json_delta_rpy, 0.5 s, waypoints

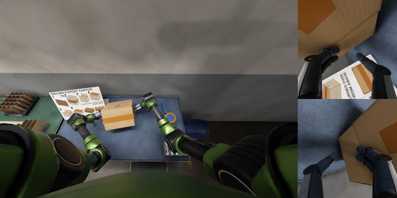R 529 105 125, -9 64 -76, -50 64 59, 45, tips 0 -33 146, 12 31 147, -12 28 146. L 488 417 122, 63 -61 -47, -21 45 -87, 42, tips 0 31 146, 12 -27 146, -12 -30 147. Base. Head 0 57. Camera 104 2 961, 54 0 -84, 0 -100 0

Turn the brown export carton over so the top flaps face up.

{"right": {"position": {"x": 0.8, "y": -5.6, "z": 49.1}, "rotation": {"roll": -0.2, "pitch": 0.1, "yaw": 0.3}, "grip": 0.40, "thumb": {"thumb_x": 0.0, "thumb_y": -0.6, "thumb_z": -0.1}, "index": {"index_x": 0.0, "index_y": -0.3, "index_z": 0.0}, "middle": {"middle_x": 0.0, "middle_y": 13.3, "middle_z": 1.9}}, "left": {"position": {"x": 2.2, "y": -11.1, "z": 48.3}, "rotation": {"roll": -0.2, "pitch": -0.1, "yaw": -0.3}, "grip": 0.39, "thumb": {"thumb_x": 0.0, "thumb_y": -0.7, "thumb_z": 0.0}, "index": {"index_x": 0.0, "index_y": -14.5, "index_z": 2.1}, "middle": {"middle_x": 0.0, "middle_y": -0.2, "middle_z": 0.0}}, "base": {"forward": 0.0, "left": -0.1, "turn_left": 0.0}, "head": {"pan": 0.2, "tilt": 0.0}}
